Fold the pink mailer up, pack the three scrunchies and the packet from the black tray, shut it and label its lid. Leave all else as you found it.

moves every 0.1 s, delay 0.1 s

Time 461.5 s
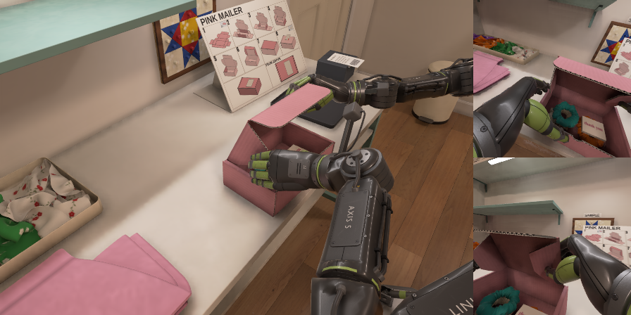C540 R530611437420553471440437549010t515536624i521562626m504560624r488566621l472558609e653607467 L519618391499567574600507495096t515513623i521392623m504394625r487393622l472396602e522593281

R503503497502500502500t500502499m500499500 L503503498i501497498
R505504497502500502500t500501500i500494498 L503505499i501497498
R505505496502500502500 L503505498i501498498
R505505496502500502500t500501500 L503506498
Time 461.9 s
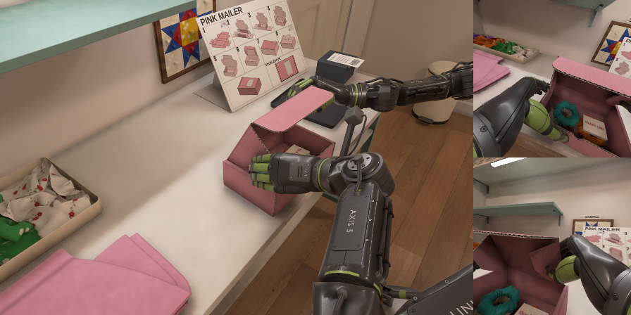C540 R530612436419552472441435548009t516536623i521561626m504559624r488566621l472558609e654609465 L519619391499567574600507495096t515513623i521392623m504394625r487393622l472396602e522594281

R505505496503500502500i499494499m500499500 L502506499
R504506496503500502500t500501500i499495499m500499500 L502506499
R504507496502500502500m500500499 L500504497
R504507496502500502500t499500500i500496499m500500499 L497501493
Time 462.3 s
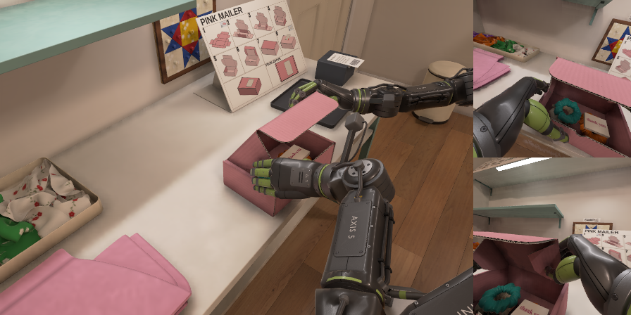C540 R532613435418550474444431546011t516535624i521562626m504560625r488566621l472558609e657613463 L520622390499567574600507495096t515513623i521393624m504394625r487393622l472396602e523596280

R503507496502500502500t500499500 L493495488500504500500i502496498
R503507496502500502500m500499500 L490490483500509500500
R503506497502500502500t500501499 L488483480500513500500i501497498
R503506497502500502500t501504499i499493498m500497500 L488477478500515500500i499500500
